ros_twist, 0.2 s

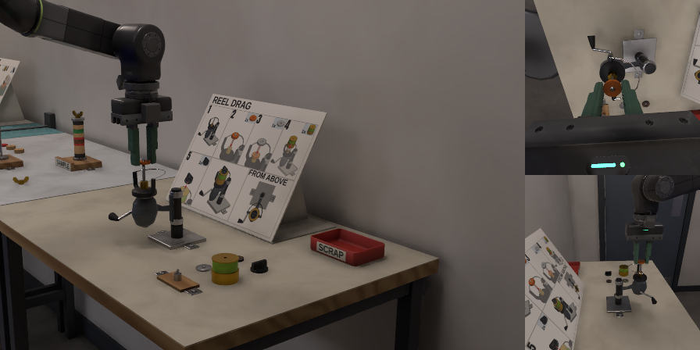R 620 228 187, 0 0 -100, 95 31 0, 26. Camera 364 -1087 469, 35 91 -23, 93 -36 1

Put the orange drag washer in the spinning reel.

twist: {linear: {x: 0.001, y: 0.001, z: -0.007}, angular: {x: 0.00, y: 0.00, z: 0.00}}
gripper: {position: 0.022}
